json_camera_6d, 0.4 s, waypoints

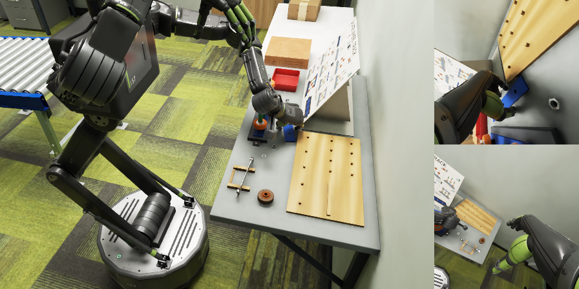R 13 -234 738, 3 74 67, 96 16 -22, 96, tips 15 -12 123, 21 106 124, 4 106 125, -13 107 122, -28 104 102. L 258 -60 1234, 3 31 95, -100 1 3, 28, tips 15 -17 125, 15 -76 126, 7 -43 74, -10 -40 66, -21 -39 59. Base. Camera 1599, -3 -75 -67
{"right": {"position": [0.013, -0.234, 0.738], "rotation": [0.274, -0.648, 0.711, 0.961, 0.161, -0.223], "gripper": 0.096, "thumb": [0.015, -0.012, 0.123], "index": [0.021, 0.106, 0.124], "middle": [0.004, 0.106, 0.125], "ring": [-0.013, 0.107, 0.122], "little": [-0.028, 0.104, 0.102]}, "left": {"position": [0.258, -0.060, 1.234], "rotation": [0.004, 0.951, -0.308, -0.999, 0.013, 0.029], "gripper": 0.028, "thumb": [0.015, -0.017, 0.125], "index": [0.015, -0.076, 0.126], "middle": [0.007, -0.043, 0.074], "ring": [-0.010, -0.040, 0.066], "little": [-0.021, -0.039, 0.059]}, "base": [0.000, 0.000, 0.000]}

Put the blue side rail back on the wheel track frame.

{"right": {"position": [0.014, -0.234, 0.738], "rotation": [0.274, -0.647, 0.711, 0.961, 0.161, -0.223], "gripper": 0.096, "thumb": [0.015, -0.012, 0.123], "index": [0.021, 0.106, 0.124], "middle": [0.004, 0.106, 0.125], "ring": [-0.013, 0.107, 0.122], "little": [-0.028, 0.104, 0.102]}, "left": {"position": [0.257, -0.060, 1.234], "rotation": [0.004, 0.951, -0.309, -0.999, 0.013, 0.029], "gripper": 0.003, "thumb": [0.015, -0.027, 0.125], "index": [0.015, -0.066, 0.126], "middle": [0.007, -0.043, 0.074], "ring": [-0.010, -0.040, 0.066], "little": [-0.021, -0.039, 0.059]}, "base": [0.000, 0.000, 0.000]}
